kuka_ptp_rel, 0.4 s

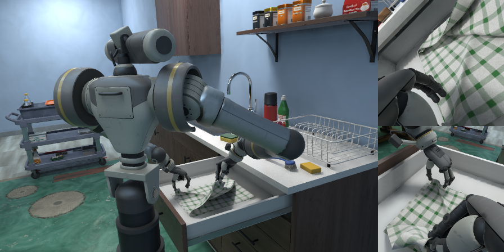R joints 34 58 -58 102 93 -60 -12, 383 -182 895, -52 16 -84, 60 77 -22, 0, tips 12 30 105, 20 39 104, 6 39 106, -8 36 47, -18 35 43. L joints 62 33 -110 98 22 -34 58, 446 23 805, -2 0 -100, -71 70 1, 47, tips 13 -9 105, 20 -69 105, 5 -69 105, -8 -34 55, -18 -33 49. Torso joints 323. Camera -672 -493 1425, 90 37 -25, 36 -93 -6

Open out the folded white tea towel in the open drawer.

L: PTP_REL {A1 -1.25, A2 -0.69, A3 0.62, A4 -0.39, A5 -2.70, A6 -1.94, A7 0.46}
L: GRIP(47.1)
